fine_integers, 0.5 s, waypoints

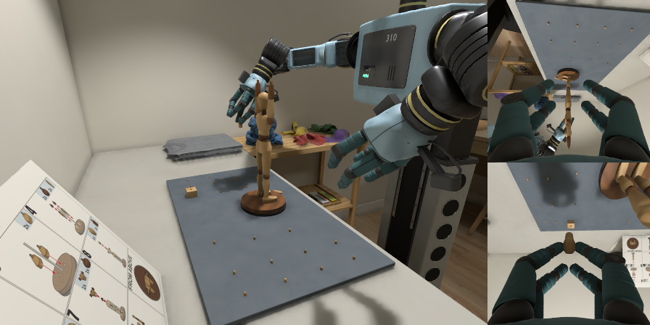R 503 -115 1027, 58 10 -81, -17 99 0, 13, tips 19 -14 131, 19 16 131, -19 9 129, -19 -9 129. L 382 320 1005, 17 -65 -74, 97 24 0, 41, tips 18 28 131, 19 -29 131, -19 -28 131, -19 28 131. Base. Camera 634 685 1165, -18 -93 -34, -98 19 -2
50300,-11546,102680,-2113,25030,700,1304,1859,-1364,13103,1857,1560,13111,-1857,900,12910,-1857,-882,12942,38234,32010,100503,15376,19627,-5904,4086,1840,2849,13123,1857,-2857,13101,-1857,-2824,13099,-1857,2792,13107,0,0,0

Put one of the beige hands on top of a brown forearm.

48920,-2739,117962,-2109,25043,692,0,1859,-1050,13009,1857,1026,12954,-1857,870,12898,-1857,-823,12908,38220,32010,100479,15379,19632,-5898,4053,1840,2930,13121,1857,-2872,13097,-1857,-2772,13089,-1857,2766,13080,-7,3,0
